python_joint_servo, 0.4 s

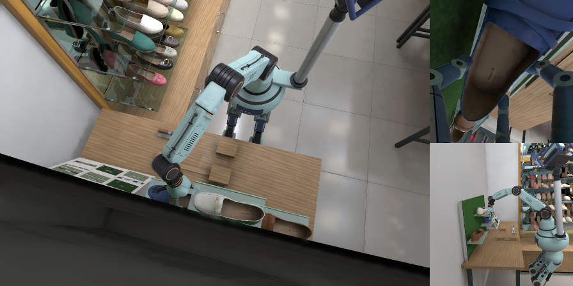R joints 22 40 65 22 63 152, 617 -177 215, 20 22 -95, -98 9 -19, 74, tips 0 -52 148, 35 24 148, -34 24 148. Torso joints 280. Base. Camera 737 -12 1291, -33 -9 -94, -24 97 -1
arm.servo_j([0.391, 0.701, 1.139, 0.383, 1.100, 2.659])
arm.gripper.move(0.074)
arm.move_thumb(0.000, -0.052, 0.148)
arm.move_index(0.035, 0.024, 0.148)
arm.move_middle(-0.034, 0.024, 0.148)
torso.move(0.280)
base.move(0.000, 0.000, 0.000)

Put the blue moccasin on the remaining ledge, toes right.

arm.servo_j([0.386, 0.703, 1.149, 0.370, 1.078, 2.653])
arm.gripper.move(0.060)
arm.move_thumb(0.000, -0.021, 0.142)
arm.move_index(0.028, 0.004, 0.144)
arm.move_middle(-0.024, 0.001, 0.142)
